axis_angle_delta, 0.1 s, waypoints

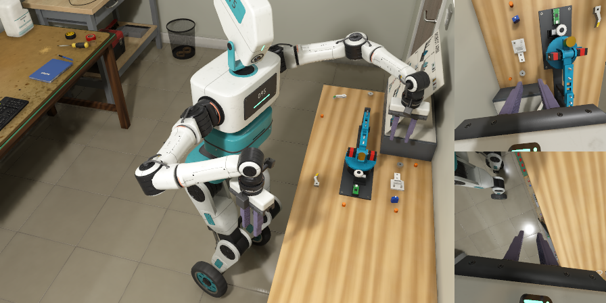R 400 -420 1064, 0 0 -100, 98 -17 0, 35. L 575 290 999, -4 6 -100, -94 -34 2, 42. Base. Camera 882 -1102 2110, -47 58 -67, 79 61 -4

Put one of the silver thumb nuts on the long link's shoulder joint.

right position: 0.0 0.0 -0.1; rotation: 0.81 0.57 -0.15 0.4
left position: 2.6 1.0 -6.7; rotation: 0.36 -0.90 0.26 1.0
base: -0.1 0.0 0.0
